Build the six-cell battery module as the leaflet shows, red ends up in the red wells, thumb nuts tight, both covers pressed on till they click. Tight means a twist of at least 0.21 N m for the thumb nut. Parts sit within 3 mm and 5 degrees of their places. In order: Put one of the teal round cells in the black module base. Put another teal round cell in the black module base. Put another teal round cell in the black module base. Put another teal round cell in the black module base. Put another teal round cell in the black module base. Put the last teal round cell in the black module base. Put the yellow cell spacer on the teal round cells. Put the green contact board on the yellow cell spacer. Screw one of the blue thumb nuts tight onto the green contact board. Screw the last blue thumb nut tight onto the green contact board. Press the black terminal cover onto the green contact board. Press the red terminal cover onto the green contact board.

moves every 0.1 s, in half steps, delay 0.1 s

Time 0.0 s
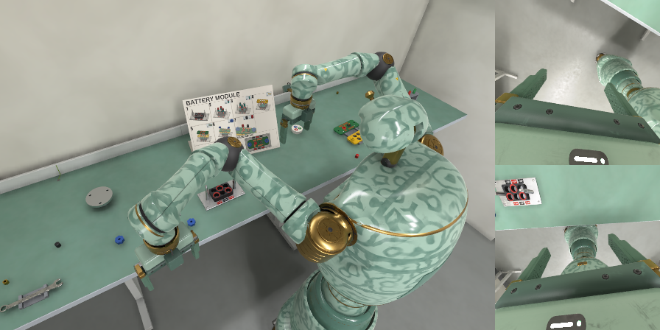C545 R548665452500600501577499564110e616613479 L464667327500600500577500564110e493632389

hold
E509500
E533499
E567498
E601497
E625497
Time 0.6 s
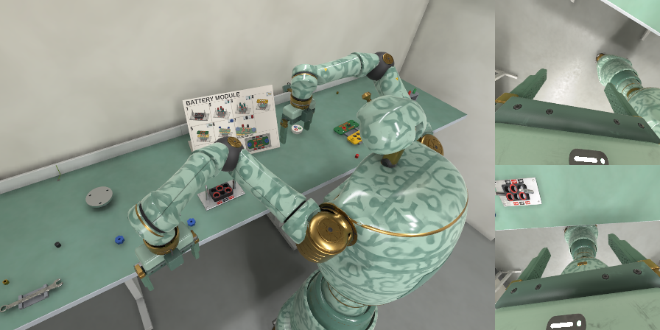C545 R548665452500600501577499564110e616613479 L464667327500600500577500564110e493632389

E635497
E628497
E605498
E570498
hold
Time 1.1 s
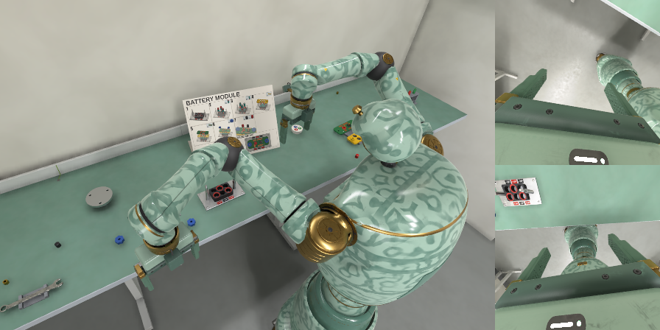C545 R548665452500600501577499564110e616613479 L464667327500600500577500564110e493632389

hold
hold
hold
hold
hold
R520508516500508500474
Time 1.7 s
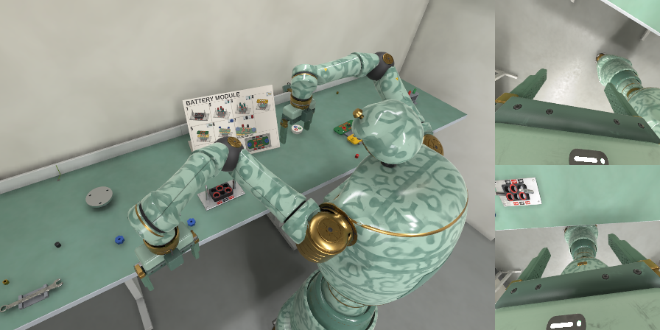C545 R548665452500600501577499564110e616613479 L464667327500600500577500564110e493632389

R540516533500518500500
R567528556500530500500 L502498500
R587534572500538500500
R598540581500544500500
R603544584500546500500
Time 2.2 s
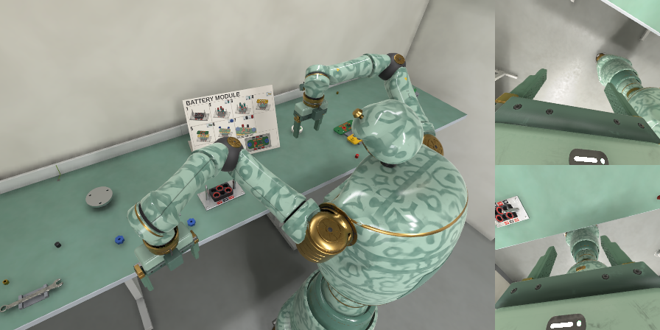C545 R566673467500600500591500541084e636619488 L464667327500600500577500564110e493632389

R605544588500546498500
R604542590500544498500
R604540590502546498500
R602542590502546498500
R602542590502546498500
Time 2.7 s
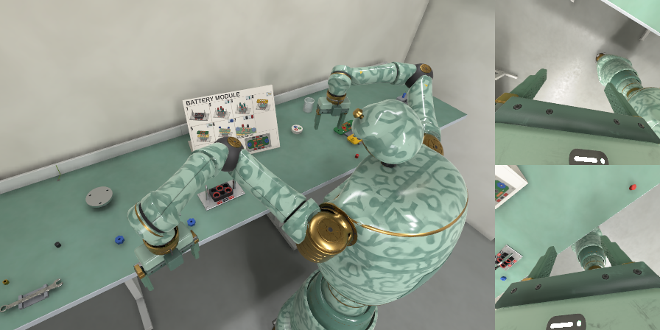C545 R593684490500600500600500502084e666631491 L464667327500600500577500564110e493632389

R602542590500546498500
R601542588502546500500
R603542586502546498500
R603544588502546498500
R602544590502546498500
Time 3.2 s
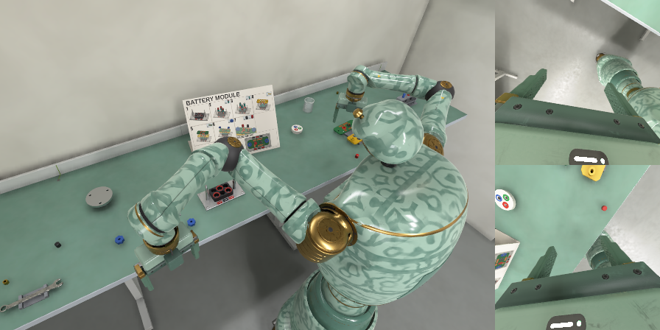C545 R620696512500600499592499461084e687645484 L464667327500600500577500564110e493632389

R602542590502546498500
R604542590502546498500
R603542588502544498500
R599542585502542500500
R579546569502534500500
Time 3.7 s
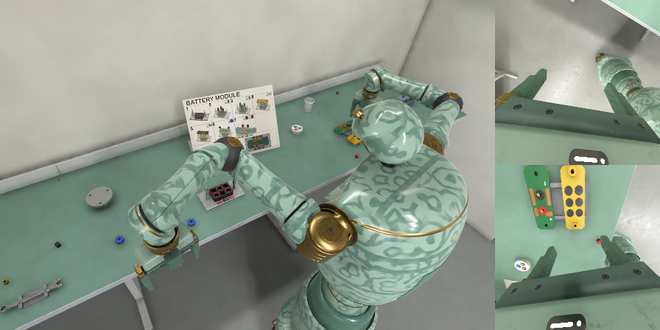C545 R646707534500600499570499428084e694652480 L464667327500600500577500564110e493632389

R554550550502526498500
R527550527502514498500
R509546509
R502528502
R500510500
